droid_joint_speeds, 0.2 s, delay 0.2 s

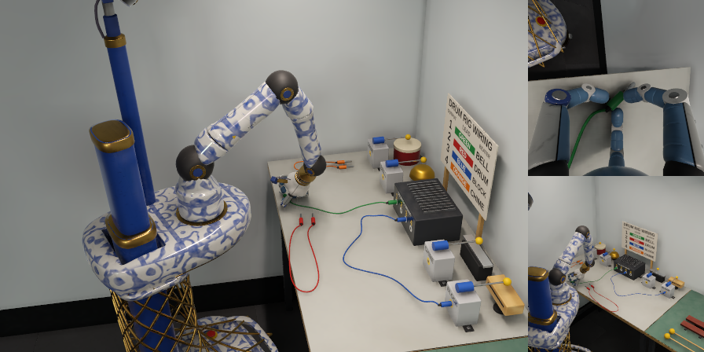R joints 17 49 7 118 -129 -40 85, 417 85 9, -9 61 -79, 82 50 29, 24, tips 0 -20 133, 18 10 133, -17 12 132. Torso joints 536. Base. Camera -484 -1413 1188, 41 75 -53, 86 -51 -6

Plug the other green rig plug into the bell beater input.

[0.00, 0.00, 0.00, 0.00, 0.00, 0.00, 0.00, 0.90, 0.000, 0.003, -0.007, 0.002, 0.002, -0.005, -0.002, -0.001, -0.002, 0.000, 0.000, 0.000, 0.00]
